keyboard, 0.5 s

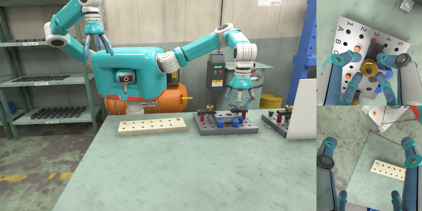R -271 75 863, 0 100 0, 93 0 -36, 126, tips 0 -73 123, 72 0 123, 0 72 123, -72 0 123. L 329 301 747, 0 100 0, 91 0 -40, 38, tips 0 26 123, 26 0 123, 0 -26 123, -26 0 123. Base. Camera 395, -1 36 93, 100 4 0

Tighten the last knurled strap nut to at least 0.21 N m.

L> s1 q55
